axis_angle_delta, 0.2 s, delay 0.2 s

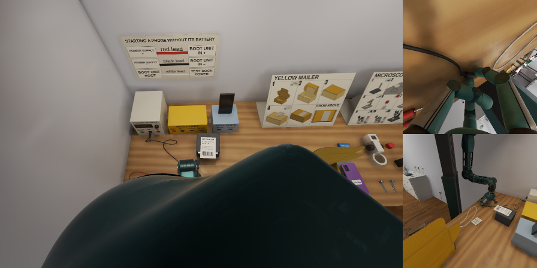R 181 -124 12, -56 1 -83, -83 1 56, 23, tips 0 30 106, 17 10 154, -9 5 151. Base. Head -42 62. Camera 77 -43 861, 35 -31 -88, -67 -74 0

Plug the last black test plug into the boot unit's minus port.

position: 0.2 -0.2 0.2; rotation: -0.14 -0.99 0.00 0.1; gripper: 0.4; thumb: 0.0 0.0 0.0; index: -0.9 -0.5 -0.4; middle: 0.2 -0.2 -0.1
base: 0.0 0.0 0.0
head: 0.1 0.0
